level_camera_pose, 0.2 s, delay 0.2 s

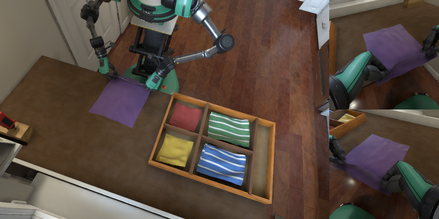R -225 1003 760, 52 85 3, -19 16 -97, 0, tips 15 40 124, 17 51 125, 5 50 127, -13 47 121, -28 49 109. L -49 1003 704, -40 85 33, 40 -16 90, 0, tips 13 -42 124, 17 -52 126, 3 -48 127, -13 -47 122, -28 -49 109. Base. Camera 1764, 6 88 47, 100 -7 0
R444751440552585503481516403000t500500500i500500500m500500500r500500500l500500500 L488751426460585533540484590000t500500500i500500500m500500500r500500500l500500500 B500500500

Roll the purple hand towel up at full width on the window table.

R444751439553584508481521404000t503522490i502485494m500491495 L487751426461584537540479589000t504477490i502516494m501508496l500499500
